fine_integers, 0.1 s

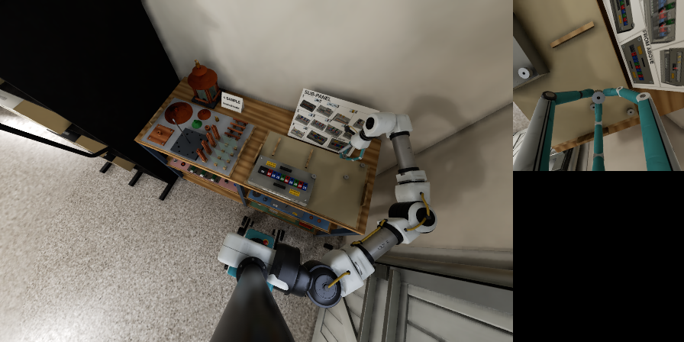R 657 -284 147, 1 -1 -100, 55 -83 1, 20, tips 0 -16 198, 14 8 199, -15 9 199. Base. Camera 90 11 991, 35 14 -93, 36 -93 -1
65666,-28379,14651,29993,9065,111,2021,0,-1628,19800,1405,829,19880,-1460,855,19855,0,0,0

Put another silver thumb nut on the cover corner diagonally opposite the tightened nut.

61557,-22249,14713,28058,14184,-20,574,0,-316,19392,-492,-343,19137,366,-213,19107,-7,5,-1
